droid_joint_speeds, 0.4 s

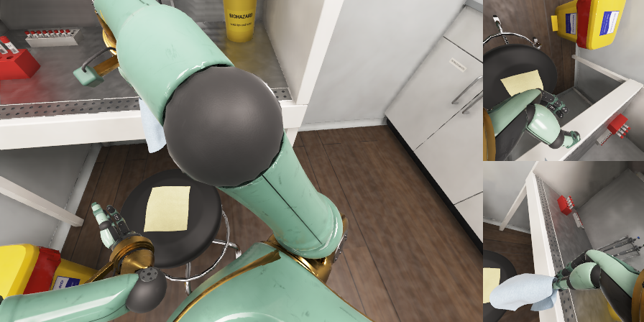R joints 161 -19 -24 81 -153 51 165, 464 -201 957, -2 -11 -99, 99 -12 0, 0, tips 15 35 106, 19 46 107, 4 38 106. L joints 107 4 63 131 29 99 125, 412 2 823, 95 -16 27, -27 0 96, 36, tips 13 -15 104, 18 -64 106, 4 -64 105. Torso joints 480. Camera 101 -57 1210, 36 -45 -82, -78 -63 0

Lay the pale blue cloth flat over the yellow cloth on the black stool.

[-0.20, 0.04, -0.01, -0.11, 0.24, -0.06, -0.21, 1.00, 0.000, 0.000, 0.000, 0.000, 0.000, 0.000, 0.000, 0.000, 0.000, -0.20, -0.32, -0.24, -0.36, -0.31, 0.14, 0.13, 0.55, 0.000, 0.000, 0.000, 0.000, 0.000, 0.000, 0.000, 0.000, 0.000, 0.000]
